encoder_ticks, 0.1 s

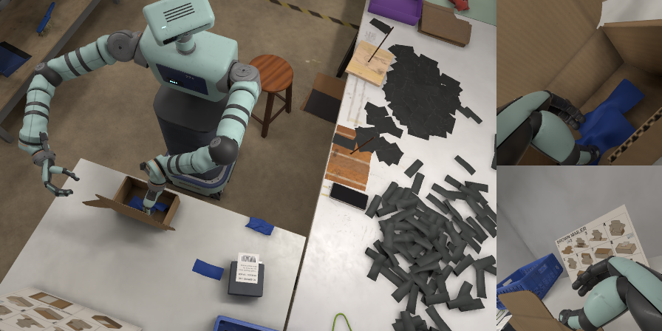R joints 54 65 -34 91 137 -35 36, 620 -181 998, -3 97 -24, 100 3 -1, 31, tips 13 17 104, 18 61 105, 4 61 105. L joints 110 32 -115 98 67 -63 129, 549 22 778, 0 -1 -100, -100 3 0, 34, tips 13 -16 104, 18 -63 105, 3 -63 106. Torso joints 175. Base. Camera 819 379 1992, -42 -4 -91, -30 95 10
2657,2792,1661,3085,3603,1655,2456,31,13,17,104,18,61,105,4,61,105,3295,2411,742,3168,2806,1326,3519,34,13,-16,104,18,-63,105,3,-63,106,175,0,0,2048

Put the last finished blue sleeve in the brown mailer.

2657,2792,1661,3085,3603,1655,2457,31,13,18,105,18,61,105,4,61,105,3295,2411,742,3168,2806,1326,3519,39,13,-13,104,18,-65,105,3,-65,105,175,0,0,2048
